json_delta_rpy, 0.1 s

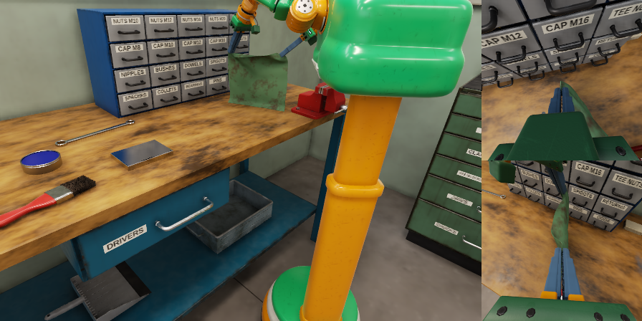R 372 177 1108, 28 68 -68, 93 -37 0, 2. L 438 375 1104, 41 32 -85, 60 -80 -1, 2. Camera -830 361 1293, 88 -3 -48, -1 -100 4

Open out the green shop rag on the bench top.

{"right": {"position": {"x": 12.9, "y": -5.2, "z": 7.5}, "rotation": {"roll": 0.6, "pitch": -0.3, "yaw": -1.0}, "grip": 0.01}, "left": {"position": {"x": 13.2, "y": -5.1, "z": 7.9}, "rotation": {"roll": 0.6, "pitch": -1.0, "yaw": -0.5}}}
